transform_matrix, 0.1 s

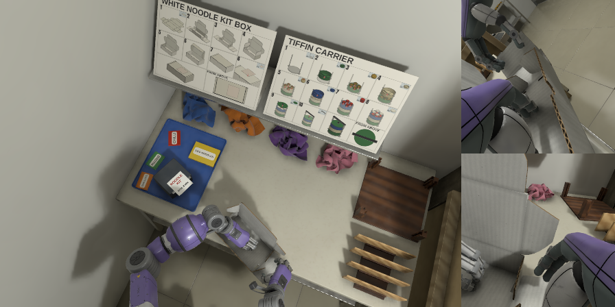R 472 -5 875, 12 36 -92, 95 -31 0, 56, tips 15 11 124, 21 82 125, 4 82 125, -12 83 122. L 522 154 819, 22 -4 -97, 16 99 -1, 96, tips 15 10 124, 21 -103 125, 4 -103 126, -12 -104 122. Base. Camera 276 47 2332, 33 20 -92, 50 -86 -1
right matrix: 0.283 0.952 0.120 0.472 0.880 -0.307 0.362 -0.005 0.381 0.003 -0.924 0.875; gripper: 0.056; thumb: 0.015 0.011 0.124; index: 0.021 0.082 0.125; middle: 0.004 0.082 0.125; ring: -0.012 0.083 0.122
left matrix: -0.961 0.160 0.224 0.522 0.154 0.987 -0.045 0.154 -0.229 -0.009 -0.973 0.819; gripper: 0.096; thumb: 0.015 0.010 0.124; index: 0.021 -0.103 0.125; middle: 0.004 -0.103 0.126; ring: -0.012 -0.104 0.122
base: 0.000 0.000 0.000

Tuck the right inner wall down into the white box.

right matrix: 0.283 0.952 0.118 0.472 0.881 -0.306 0.361 -0.005 0.380 0.002 -0.925 0.874; gripper: 0.052; thumb: 0.015 0.014 0.124; index: 0.021 0.079 0.125; middle: 0.004 0.081 0.125; ring: -0.012 0.081 0.122
left matrix: -0.962 0.158 0.224 0.522 0.152 0.987 -0.044 0.154 -0.228 -0.008 -0.974 0.818; index: 0.021 -0.104 0.125
